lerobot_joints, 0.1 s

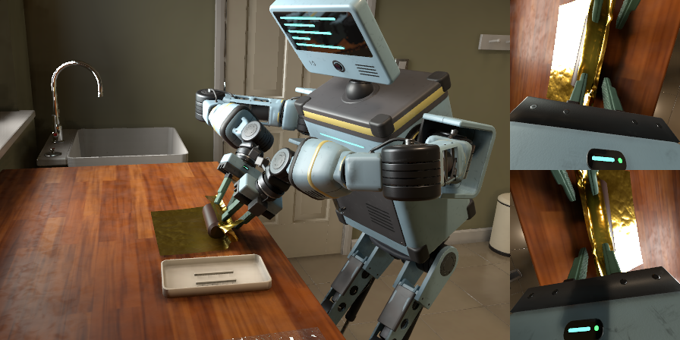R joints 123 47 -101 142 -135 73 22, 448 -117 43, 62 26 -74, 79 -23 57, 28. L joints 128 31 -105 121 -120 45 -9, 480 -14 40, 38 -55 -74, -79 23 -58, 28. Torso joints 390. Camera 1014 936 495, -51 -81 -29, -85 52 4
{"right_j1.pos": 123.2, "right_j2.pos": 47.3, "right_j3.pos": -100.6, "right_j4.pos": 142.0, "right_j5.pos": -135.0, "right_j6.pos": 72.7, "right_j7.pos": 21.8, "right_grip.pos": 25, "left_j1.pos": 127.9, "left_j2.pos": 31.1, "left_j3.pos": -105.4, "left_j4.pos": 121.3, "left_j5.pos": -120.2, "left_j6.pos": 44.5, "left_j7.pos": -8.8, "left_grip.pos": 25, "t1.pos": 389.6}

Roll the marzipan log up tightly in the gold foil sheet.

{"right_j1.pos": 123.1, "right_j2.pos": 47.6, "right_j3.pos": -100.6, "right_j4.pos": 141.5, "right_j5.pos": -135.0, "right_j6.pos": 72.2, "right_j7.pos": 21.3, "right_grip.pos": 22, "left_j1.pos": 127.8, "left_j2.pos": 31.0, "left_j3.pos": -105.4, "left_j4.pos": 120.9, "left_j5.pos": -120.0, "left_j6.pos": 44.4, "left_j7.pos": -9.1, "left_grip.pos": 22, "t1.pos": 389.6}
